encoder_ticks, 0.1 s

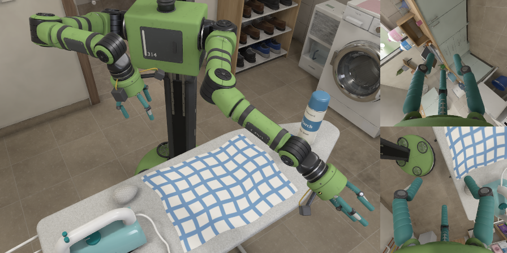R joints 111 19 -91 92 -61 82 -70, 430 28 1110, -8 24 -97, 60 79 15, 89. L joints 93 1 106 64 66 14 -77, 601 664 1041, 35 82 -45, -21 -40 -89, 45. Torso joints 735. Camera 1092 338 1757, -69 -17 -71, -23 97 0
3314,2266,1008,3100,1348,2987,1251,89,3108,2060,3256,2772,2802,2208,1171,45,735

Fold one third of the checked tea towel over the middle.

3290,2301,994,3132,1338,2909,1380,85,2946,2106,3043,2581,2699,2201,1241,45,735
